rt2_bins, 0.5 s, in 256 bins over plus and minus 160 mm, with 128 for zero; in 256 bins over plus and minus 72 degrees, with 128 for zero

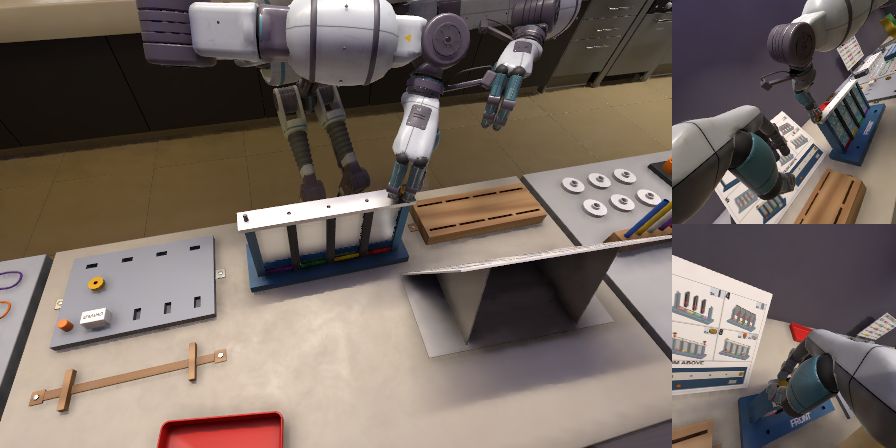R 756 -125 197, 2 -2 -100, 67 -74 3, 12, tips 39 46 150, 30 80 155, 5 77 155. L 682 125 243, 32 -32 -89, -62 64 -45, 31, tips 21 -32 153, 30 -83 155, 6 -84 155. Camera 1136 -459 669, -57 27 -78, 40 91 2

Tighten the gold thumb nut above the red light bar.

0 128 128 128 128 128 128 165 119 111 131 128 139 128 129 139 128 128 128 128 128 128 128 189 128 128 128 128 128 128 128 128 128
